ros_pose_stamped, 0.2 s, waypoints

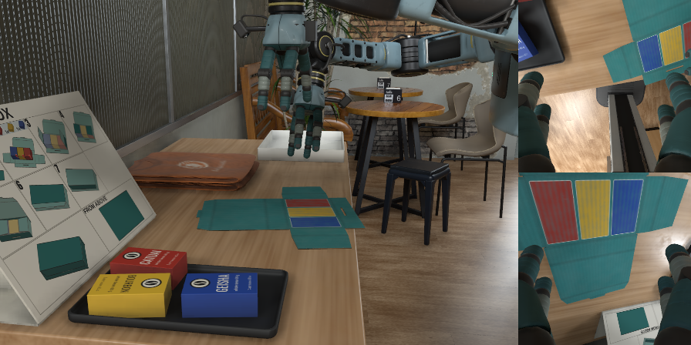R 481 -67 138, 1 36 -93, -37 87 33, 112, tips 19 -66 131, 19 66 131, -19 66 131, -19 -66 131. L 452 144 267, 0 0 -100, 0 -100 0, 112, tips 19 66 131, 19 -66 131, -19 -66 131, -19 66 131. Base. Camera 206 927 354, 34 -90 -25, -94 -35 -1
right_pose: {position: {x: 0.4806, y: -0.0673, z: 0.1380}, orientation: {x: -0.186, y: 0.966, z: 0.177, w: 0.040}}
right_gripper: {position: 0.1117}
right_thumb: {thumb_x: 0.0186, thumb_y: -0.0659, thumb_z: 0.1311}
right_index: {index_x: 0.0186, index_y: 0.0658, index_z: 0.1312}
right_middle: {middle_x: -0.0186, middle_y: 0.0659, middle_z: 0.1311}
right_ring: {ring_x: -0.0186, ring_y: -0.0658, ring_z: 0.1312}
left_pose: {position: {x: 0.4523, y: 0.1444, z: 0.2671}, orientation: {x: -1.000, y: -0.001, z: 0.001, w: 0.001}}
left_gripper: {position: 0.1117}
left_thumb: {thumb_x: 0.0186, thumb_y: 0.0661, thumb_z: 0.1310}
left_index: {index_x: 0.0186, index_y: -0.0661, index_z: 0.1310}
left_middle: {middle_x: -0.0186, middle_y: -0.0661, middle_z: 0.1310}
left_ring: {ring_x: -0.0186, ring_y: 0.0662, ring_z: 0.1310}
base: {forward: 0.0000, left: 0.0000, turn_left: 0.000}

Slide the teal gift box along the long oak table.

right_pose: {position: {x: 0.4759, y: -0.0402, z: 0.1048}, orientation: {x: -0.191, y: 0.979, z: 0.065, w: 0.001}}
right_thumb: {thumb_x: 0.0186, thumb_y: -0.0658, thumb_z: 0.1312}
right_index: {index_x: 0.0186, index_y: 0.0657, index_z: 0.1312}
right_middle: {middle_x: -0.0186, middle_y: 0.0657, middle_z: 0.1312}
right_ring: {ring_x: -0.0186, ring_y: -0.0657, ring_z: 0.1312}
left_pose: {position: {x: 0.4521, y: 0.1447, z: 0.2672}, orientation: {x: -1.000, y: -0.001, z: 0.000, w: 0.000}}
base: {forward: 0.0000, left: -0.0001, turn_left: 0.000}
